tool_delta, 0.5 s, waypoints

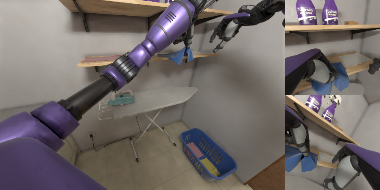R 535 37 802, -11 85 51, 11 -50 86, 58, tips 27 24 218, 27 139 219, 11 76 130, -18 70 115, -37 69 104. L 357 45 864, 48 80 36, 34 21 -91, 0, tips 29 -71 219, 33 -94 221, 11 -79 109, -18 -75 98, -39 -73 89. Camera 1460, 0 51 86, 100 1 0

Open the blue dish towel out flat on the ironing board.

R500500500500500500501t500500500i500500500m500499500r500500500l500500500 L500500500t501467487i501533486m500501500r500499499l501500500
